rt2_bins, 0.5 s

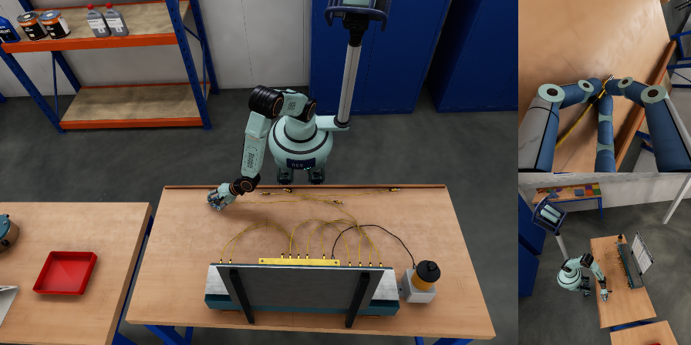R 337 -407 17, -3 -77 -64, -88 -29 38, 8, tips 0 -12 145, 8 5 144, -12 8 146. Base. Camera 1204 -18 1310, -62 -11 -78, -6 99 -10

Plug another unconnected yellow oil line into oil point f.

0 121 129 137 125 128 126 255 128 128 128 129 128 128 128 128 128 128 128 128
